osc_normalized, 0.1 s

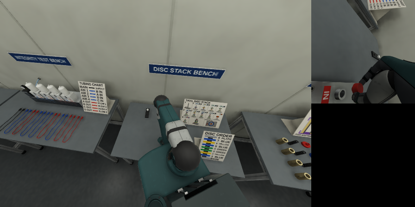R 280 -27 93, 13 -35 -93, 94 35 0, 11, tips 15 28 124, 15 62 125, 7 45 62. Base. Camera 11 147 1076, 58 -21 -79, -34 -94 0

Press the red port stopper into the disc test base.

[-0.002, 0.000, 0.001, 0.011, -0.001, -0.010, 1.00, 0.000, 0.000, 0.000, 0.000, 0.000, 0.000, 0.000, 0.000, 0.000, 0.000, 0.000, 0.000]
